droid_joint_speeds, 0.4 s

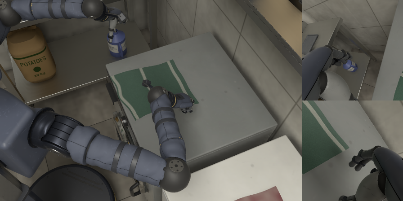R joints 6 87 -20 122 41 -72 71, 439 -464 59, -7 -12 -99, 87 -50 0, 60, tips 15 10 125, 23 85 126, 6 84 125, -10 40 66, -21 39 60. L joints 103 -3 -88 70 -114 85 -106, 599 -118 245, 0 0 -100, -100 0 0, 96, tips 15 12 123, 21 -106 124, 4 -106 125, -13 -107 122, -28 -104 102. Torso joints 687. Camera -197 -629 1136, 50 23 -84, 39 -92 -2

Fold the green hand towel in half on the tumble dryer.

[0.73, -0.54, -0.54, -0.03, -0.19, -0.71, 0.53, 0.38, 0.000, 0.000, 0.000, 0.000, 0.000, 0.000, 0.000, 0.000, 0.000, 0.000, 0.000, 0.000, 0.000, 0.000, 0.000, 0.00, 0.00, 0.00, 0.00, 0.00, 0.00, 0.00, 0.00, 0.000, 0.000, 0.000, 0.000, 0.000, 0.000, 0.000, 0.000, 0.000, 0.000, 0.000, 0.000, 0.000, 0.000, 0.000, 0.001]
